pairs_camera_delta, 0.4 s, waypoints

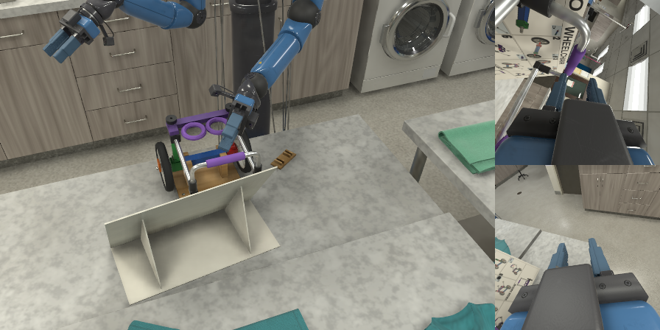R -505 -293 1265, -61 77 -20, -74 -46 49, 40. L -51 -62 1183, -32 69 -65, 23 -61 -76, 38. Base. Camera 1062, 0 -73 -68

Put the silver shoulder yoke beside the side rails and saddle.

R: position x=+0 y=+0 z=+0 | L: position x=-3 y=-7 z=+2 rotation rx=+4.8 ry=-12.5 rz=+7.0 grip=+4 | base forward=+0 left=+0 turn_left=+0.0
